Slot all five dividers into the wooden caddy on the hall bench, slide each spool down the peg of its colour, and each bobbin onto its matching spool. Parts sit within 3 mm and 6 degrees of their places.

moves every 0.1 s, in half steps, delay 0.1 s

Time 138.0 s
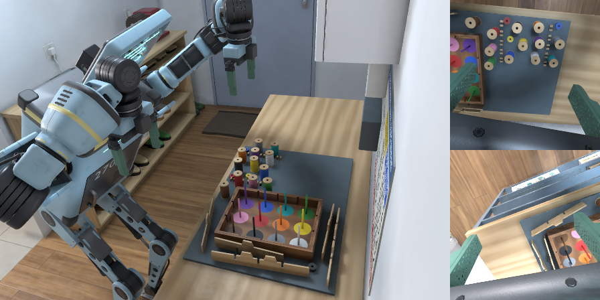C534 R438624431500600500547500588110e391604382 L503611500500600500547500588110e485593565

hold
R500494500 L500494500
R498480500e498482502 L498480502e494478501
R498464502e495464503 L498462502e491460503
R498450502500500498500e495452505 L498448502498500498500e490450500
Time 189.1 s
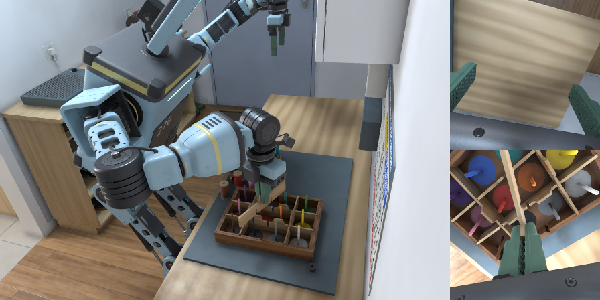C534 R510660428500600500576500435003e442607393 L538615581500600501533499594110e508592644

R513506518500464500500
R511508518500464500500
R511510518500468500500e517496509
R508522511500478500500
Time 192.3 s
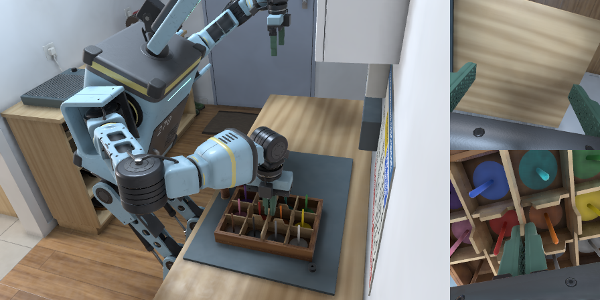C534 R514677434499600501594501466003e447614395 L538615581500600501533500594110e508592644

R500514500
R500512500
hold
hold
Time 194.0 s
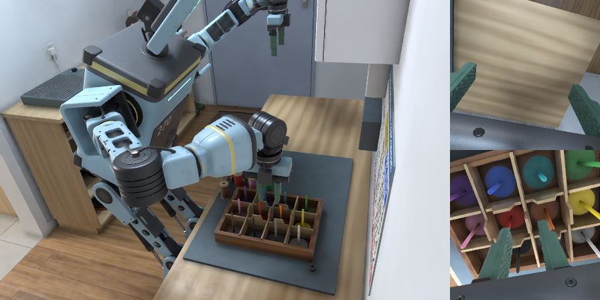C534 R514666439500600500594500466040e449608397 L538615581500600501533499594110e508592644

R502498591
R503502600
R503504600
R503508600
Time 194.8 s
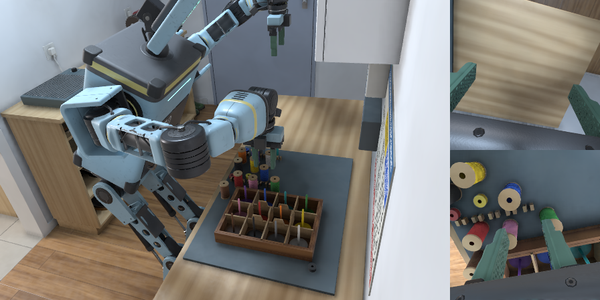C534 R514668479500600500594500466040e471607415 L538615581500600501533500594110e508592644

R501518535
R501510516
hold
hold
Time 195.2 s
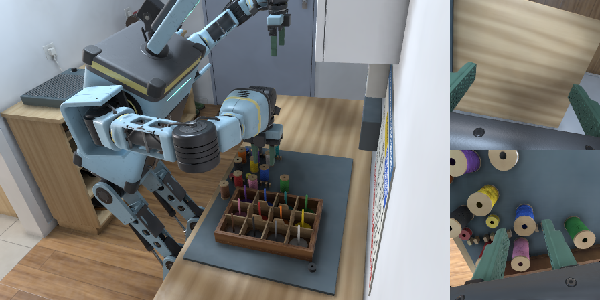C534 R514671484500600500594500466040e474609419 L538615581500600501533499594110e508592644

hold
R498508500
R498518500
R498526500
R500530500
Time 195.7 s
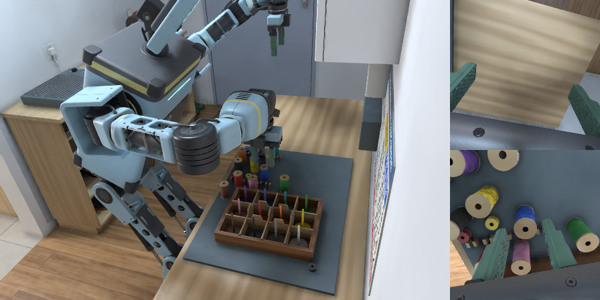C534 R514674484500600500594500466040e474610418 L538615581500600501533500594110e508592644

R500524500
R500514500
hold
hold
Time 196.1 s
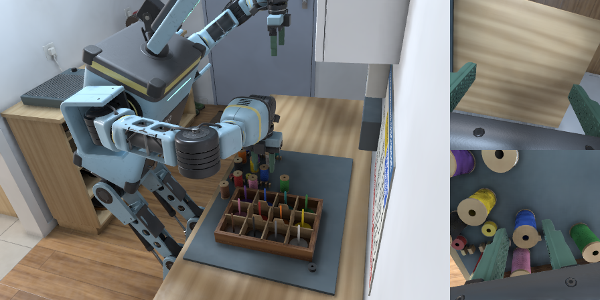C534 R514678484500600500594500466040e475612418 L538615581500600501533500594110e508592644

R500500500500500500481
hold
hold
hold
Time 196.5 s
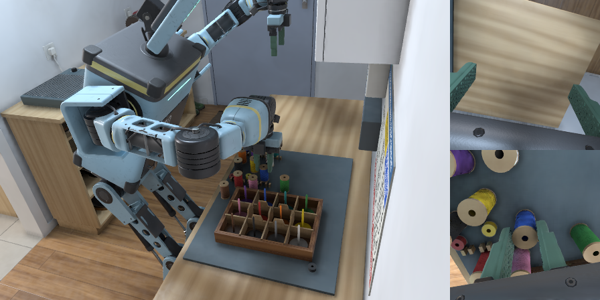C534 R514678484500600500594500466027e475612418 L538615581500600501533500594110e508592644

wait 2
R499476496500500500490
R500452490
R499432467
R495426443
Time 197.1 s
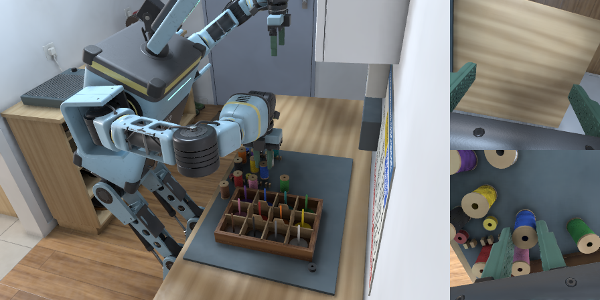C534 R514671482500600500594500466027e472608416 L538615581500600501533500594110e508592644

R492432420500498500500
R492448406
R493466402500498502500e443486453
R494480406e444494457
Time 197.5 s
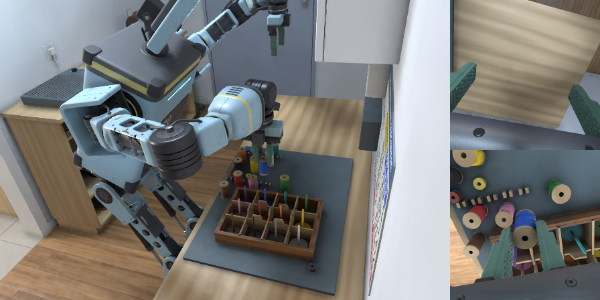C534 R513658464500600500595500467027e460603405 L538615581500600501533500594110e508592644

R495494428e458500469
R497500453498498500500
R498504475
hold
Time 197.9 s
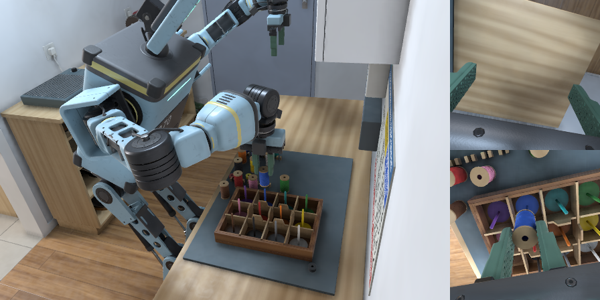C534 R512656451500600500595500469027e453604400 L538615581500600501533500594110e508592644

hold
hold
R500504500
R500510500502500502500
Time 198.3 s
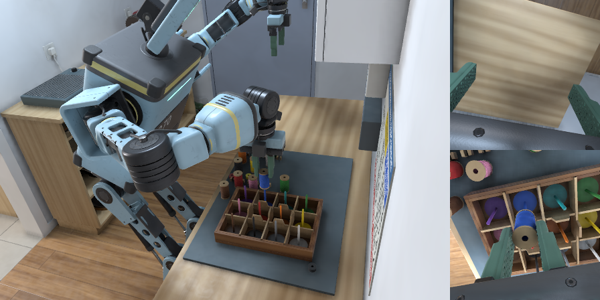C534 R512657450500600499595500469027e453604400 L538615581500600501533500594110e508592644

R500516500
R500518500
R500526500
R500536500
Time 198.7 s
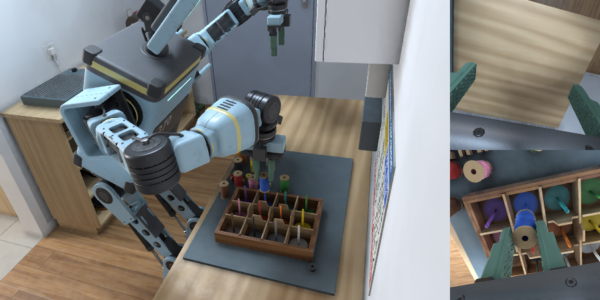C534 R512661450499600500595501469027e454606400 L538615581500600501533500594110e508592644

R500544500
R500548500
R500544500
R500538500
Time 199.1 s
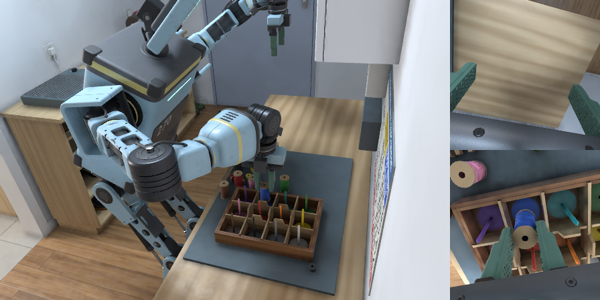C534 R512671450499600500595501469027e454611400 L538615581500600501533499594110e508592644

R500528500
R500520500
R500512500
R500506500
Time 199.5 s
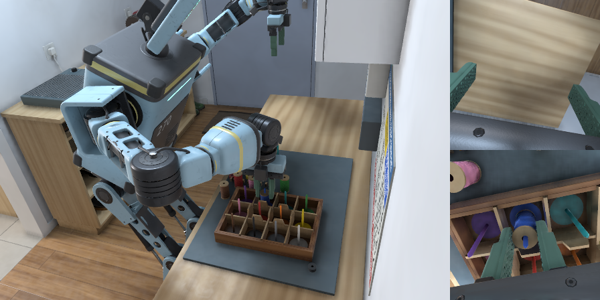C534 R512676450499600500595501469027e454613399 L538615581500600501533499594110e508592644

hold
hold
R500500500500500500515
R500500500500500500509
hold
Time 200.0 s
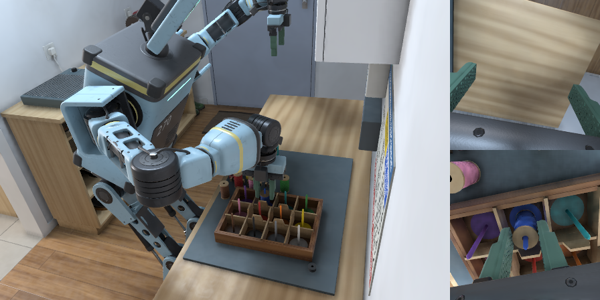C534 R512676450499600500595501469040e454614399 L538615581500600501533499594110e508592644

hold
hold
hold
R500484500
R501470504500500500504
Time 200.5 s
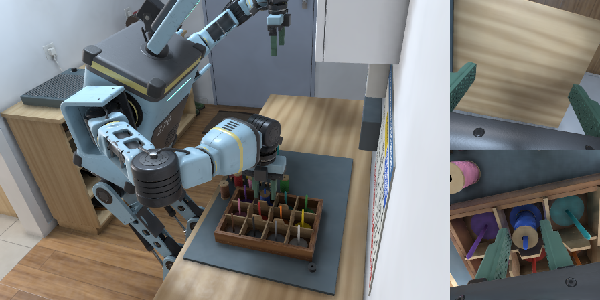C534 R512675450499600500595501469036e454613399 L538615581500600501533499594110e508592644

R505468521500502498500e513480510
R508478542500506498500e524478518
R511488560500508500497e540486530
R514496569498508500500
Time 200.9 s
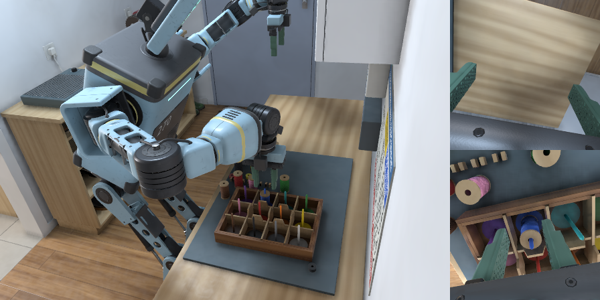C534 R513669458500600500594500465040e459609403 L538615581500600501533499594110e508592644

R511506556498506500500
R509508536500504500500
R503506517
R501502504
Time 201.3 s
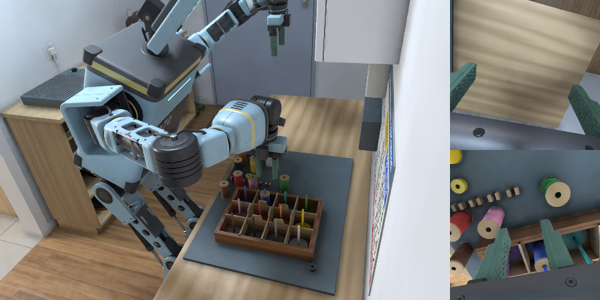C534 R515671467500600500593500462037e465610408 L538615581500600501533499594110e508592644

hold
hold
R514494502500500500503
R528490504
R545492507
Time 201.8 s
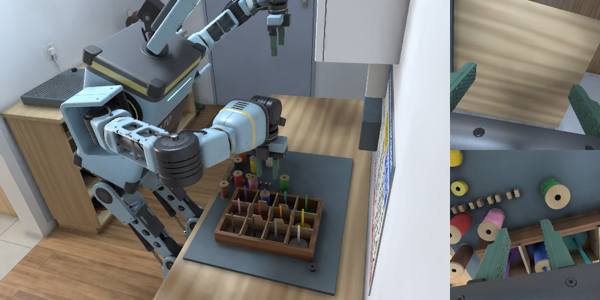C534 R517670467500600500593500462040e467609410 L538615581500600501533499594110e508592644

R555498509
R545506507
R530508505
R514506500
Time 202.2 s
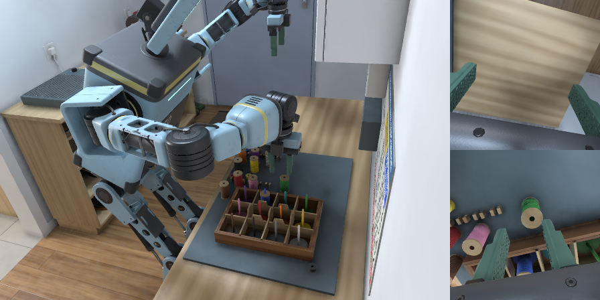C534 R527670469499600500593501462040e472610416 L538615581500600501533499594110e508592644

hold
hold
hold
R500508500
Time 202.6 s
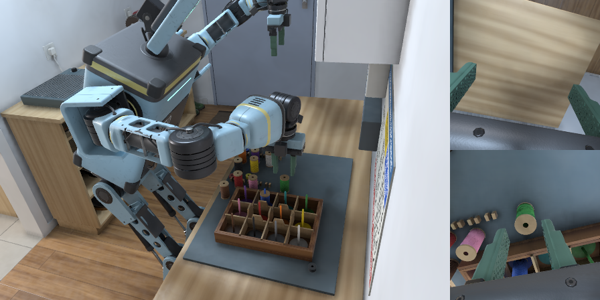C534 R528670469500600500593500462040e472610416 L538615581500600501533499594110e508592644

R500518500
R500528500
R500532502
R500524500500500498500
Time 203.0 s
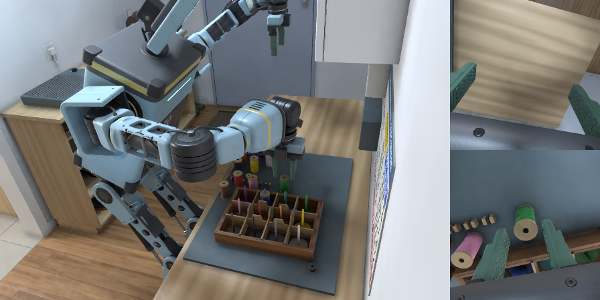C534 R528676469500600500593500462040e473613416 L538615581500600501533499594110e508592644

R500514500
hold
hold
R502500500500500500481
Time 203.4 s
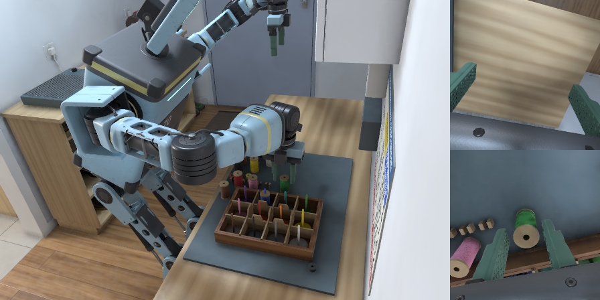C534 R528678469500600500593500462040e472614416 L538615581500600501533500594110e508592644

hold
R500500500
hold
hold
R500500500500500500493
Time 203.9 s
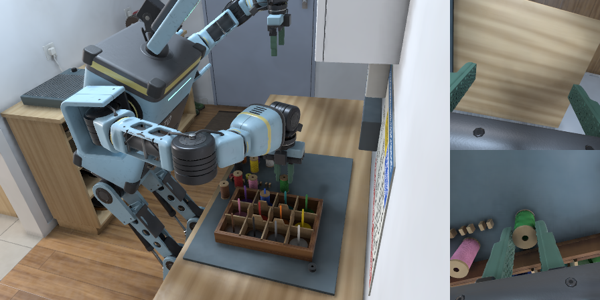C534 R528678469500600500593500462025e473614416 L538615581500600501533500594110e508592644

R500500500500500500504
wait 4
R501480496
R504458488
R511440467
R521432445
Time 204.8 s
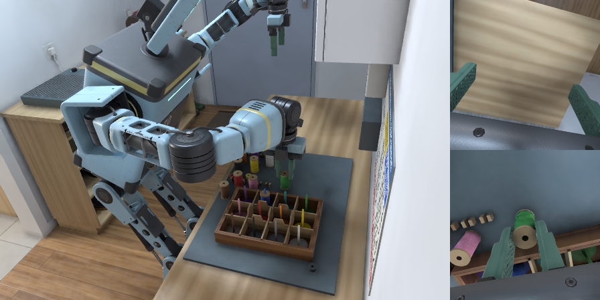C534 R529670466501600500593499462025e471611415 L538615581500600501533500594110e508592644

R526434427
R528444421
R529458419
R528470423e493484495
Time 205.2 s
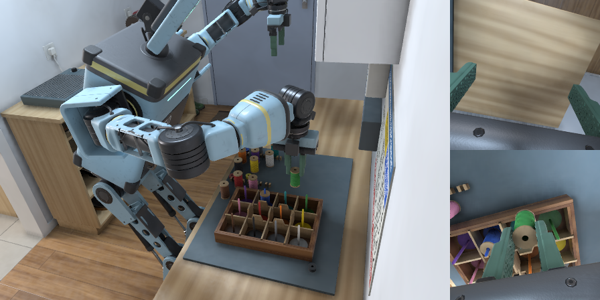C534 R536657449500600500593500462025e468606412 L538615581500600501533499594110e508592644

R521488441e496490497
R514500462
R507504481
hold
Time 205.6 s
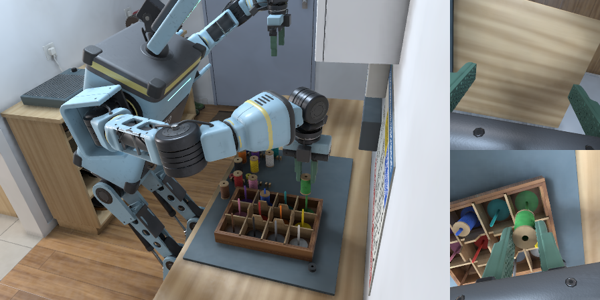C534 R539656440500600500593500462025e467605411 L538615581500600501533499594110e508592644

R500502500
hold
hold
R502504502
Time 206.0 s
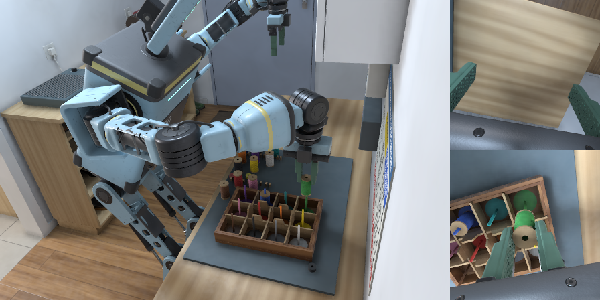C534 R539656440501600500593499462025e467605411 L538615581500600501533500594110e508592644

R502510502
R502514502
R500518500
R500528500
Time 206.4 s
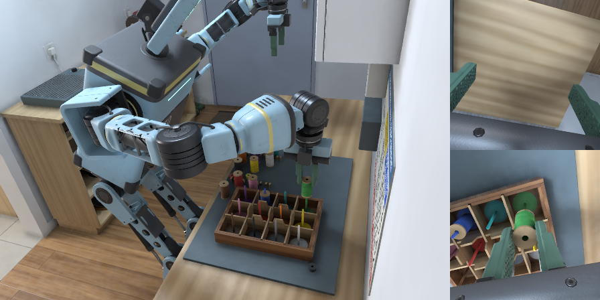C534 R539659440501600500593499462025e468607411 L538615581500600501533500594110e508592644

R500536500
R500544500
R500546500
R500544500
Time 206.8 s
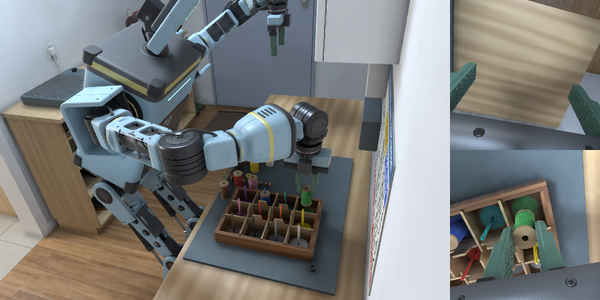C534 R539668440501600500593499462025e468611411 L538615581500600501533499594110e508592644

R500538500
R500530500
R500520500
R500512500
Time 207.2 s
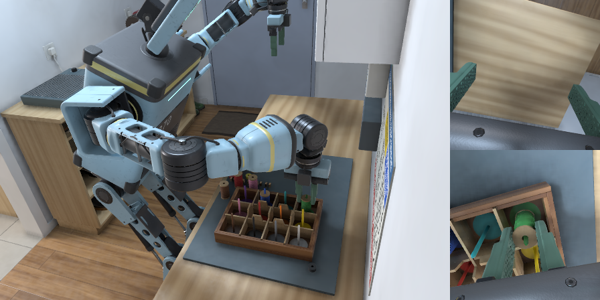C534 R539675440500600500593500462025e468614411 L538615581500600501533499594110e508592644

R500506500
hold
hold
R500500500500500502514
R500500500500500502511
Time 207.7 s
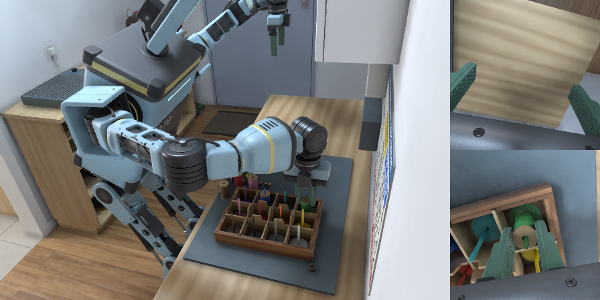C534 R539676440500600500593500462025e468615411 L538615581500600501533499594110e508592644

hold
hold
R500500500
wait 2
R500482500
R500462500500500500504
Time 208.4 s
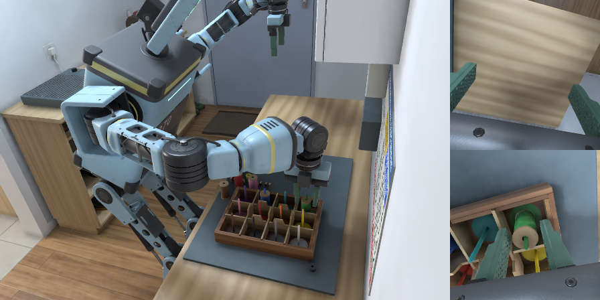C534 R539675440500600500593500462036e468614411 L538615581500600501533500594110e508592644

R493452503
R482458509
R456466522
R430478534e461478468
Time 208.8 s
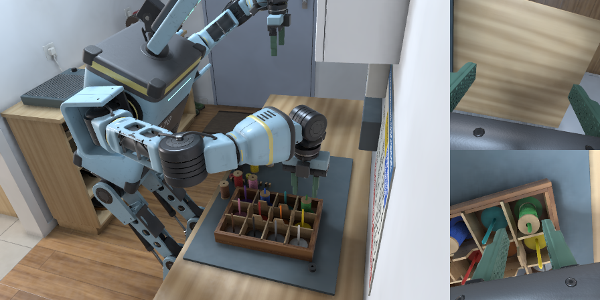C534 R537666442500600500593500462040e465610409 L538615581500600501533500594110e508592644

R415486539
R410494543
R410500545
R410502545
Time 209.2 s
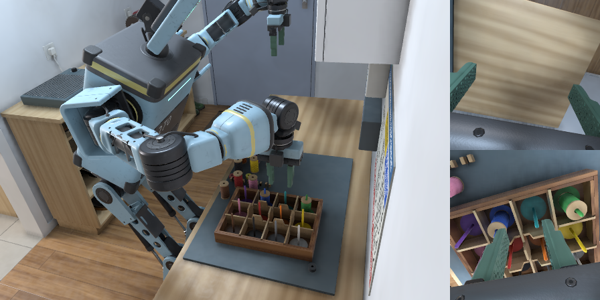C534 R518663450500600499593500462040e457607402 L538615581500600501533500594110e508592644

R410504545
R410506545502500500500e474498484
R410510545e478498486
R412512543e485500492
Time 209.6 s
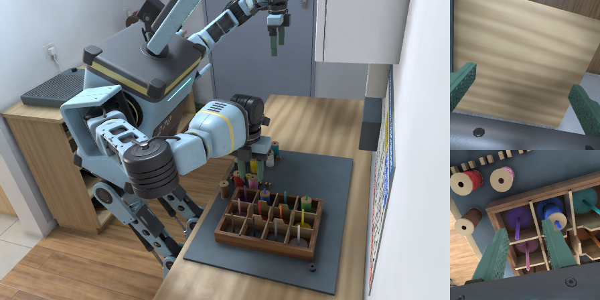C534 R498664460500600500593500462040e451607398 L538615581500600501533500594110e508592644

R423514537e491502495
R439518529e496506497
R465524519e502510500
R487526508
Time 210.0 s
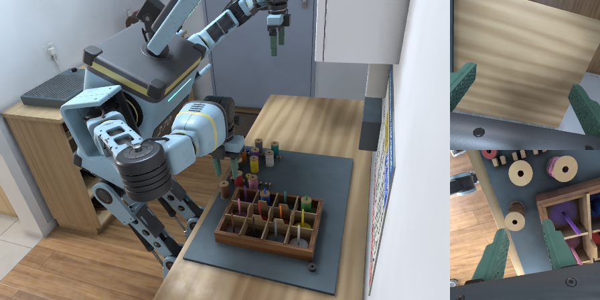C534 R483668467500600500593500462040e450608397 L538615581500600501533500594110e508592644

R498518502
R500508500
R500500500
hold
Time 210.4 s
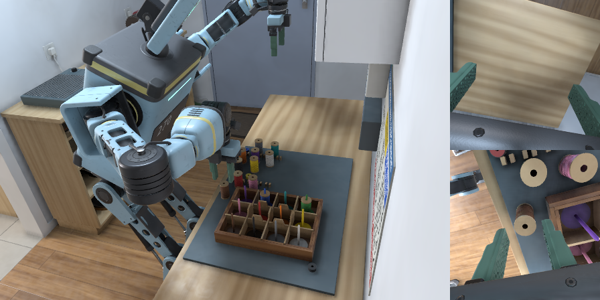C534 R482671467500600500593500462040e450609397 L538615581500600501533500594110e508592644

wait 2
R500508500
R500518500
R500528500
R500530500
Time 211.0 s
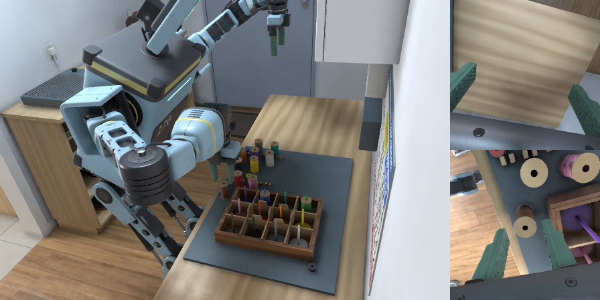C534 R482673467500600500593500462040e450611397 L538615581500600501533500594110e508592644

R500522500
R500512500
R500506500
hold
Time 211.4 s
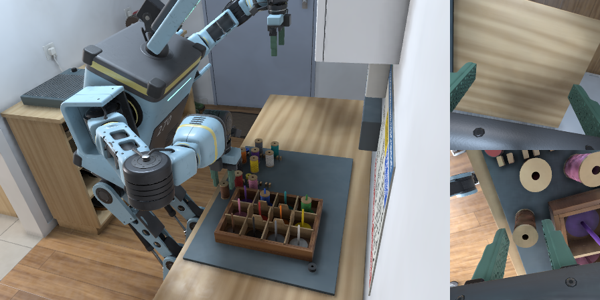C534 R482677467500600500593500462040e451613397 L538615581500600501533500594110e508592644

hold
R500500500500500498481
hold
hold
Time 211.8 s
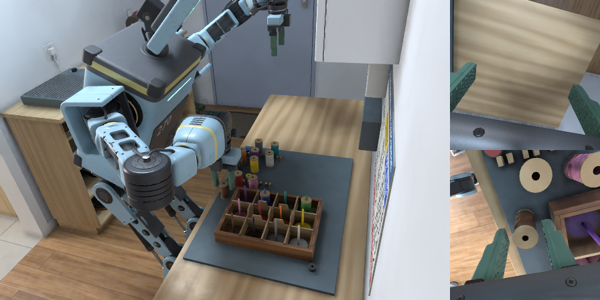C534 R482678467500600500593500462028e450614397 L538615581500600501533500594110e508592644

hold
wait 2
R501482496500500500490
R502460490
R503444468
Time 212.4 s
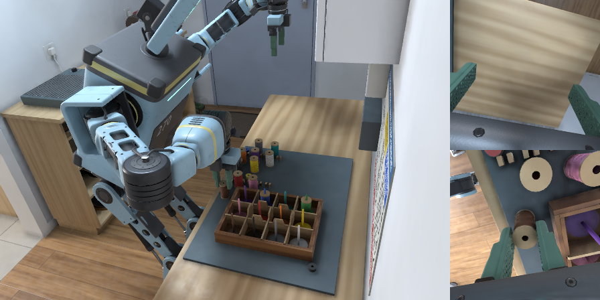C534 R483675467501600500593499462026e449612396 L538615581500600501533500594110e508592644

R507438444
R509440427500502502500e439472476
R511450417e437480478
R512462411e436490480
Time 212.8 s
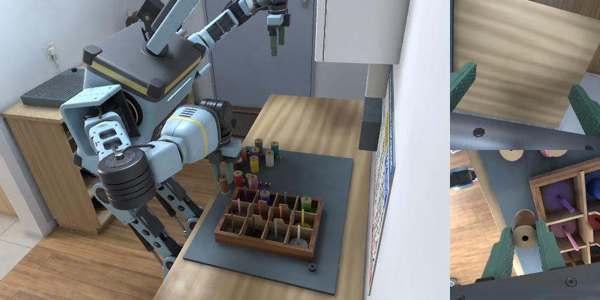C534 R484662454500600500592500462026e436606391 L538615581500600501533500594110e508592644

R512468409e440498483
R512476411
R513486419
R509496441
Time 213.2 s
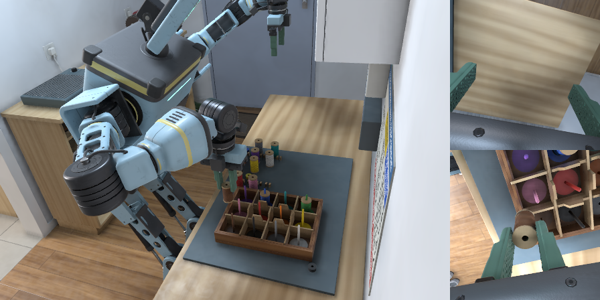C534 R487656435500600501592500462026e425607388 L538615581500600501533500594110e508592644

R506504462
R503504482
hold
R500500500
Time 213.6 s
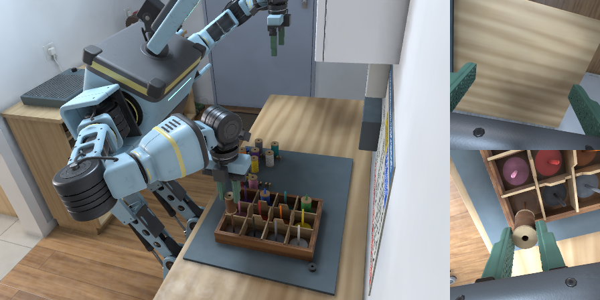C534 R489656427500600500592500462026e423608387 L538615581500600501533500594110e508592644

hold
hold
R500504502
R500510502
R500516502
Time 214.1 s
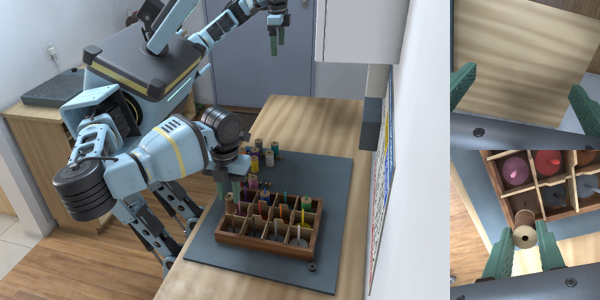C534 R488657428500600500592500462026e423608387 L538615581500600501533500594110e508592644

R500520500
R500528500
R500536500
R500542500
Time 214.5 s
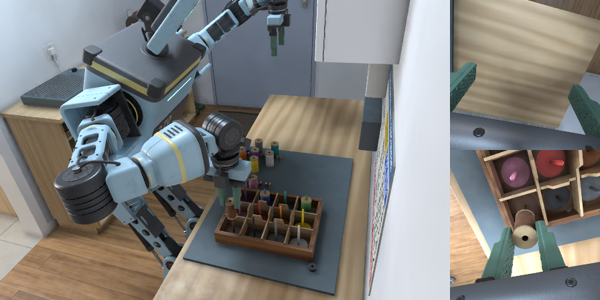C534 R489663428500600500592500462026e423611387 L538615581500600501533499594110e508592644

R500546500
R500544500
R500538500
R500530500
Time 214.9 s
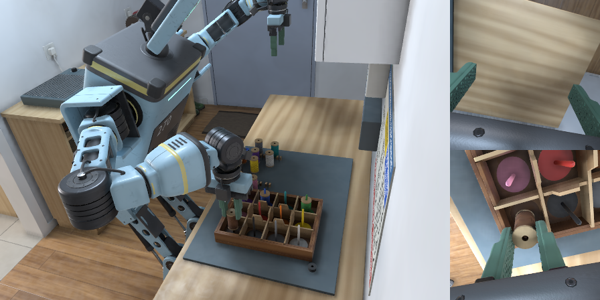C534 R489672428500600500592500461026e423614387 L538615581500600501533499594110e508592644

R500520500
R500512500
R500506500e500494500
hold
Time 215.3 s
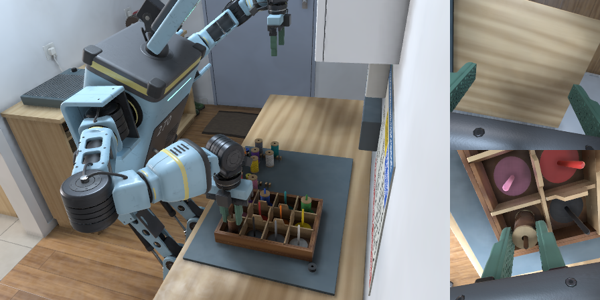C534 R489676428500600500592500461026e423615387 L538615581500600501533499594110e508592644

hold
hold
R500502500500500500515
R500502500500500500510
hold
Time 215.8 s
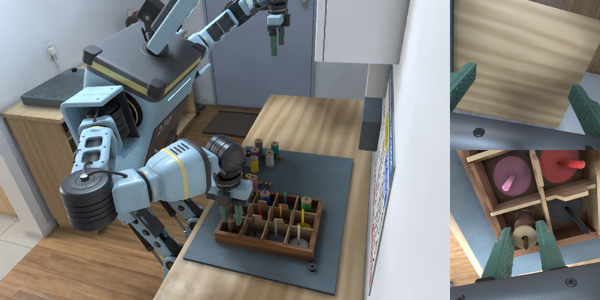C534 R488676428500600500592500461036e423614387 L538615581500600501533500594110e508592644

hold
hold
hold
R500480500
R501464504500500500504
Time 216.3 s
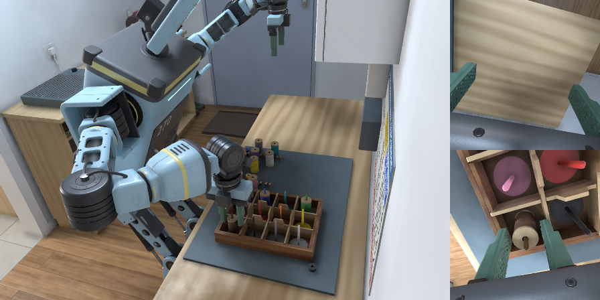C534 R488676428500600500592500461036e423614387 L538615581500600501533499594110e508592644

R511466530500510500500
R523478558500522500500
R531488584500530500500
R538494597500534500500e592486531
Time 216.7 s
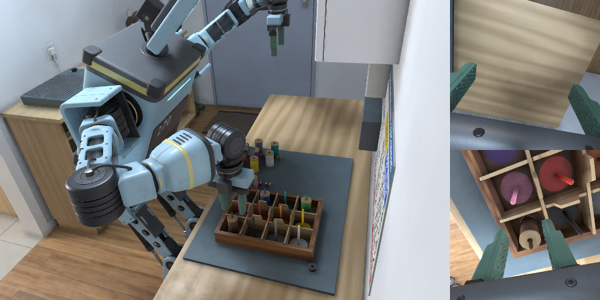C534 R492669436500600500588500452040e433612390 L538615581500600501533499594110e508592644

R539500603500538500500e601484542
R539500603500538500500e598488548
R537502599502536500500e591494553
R534506590502534500500e581498553
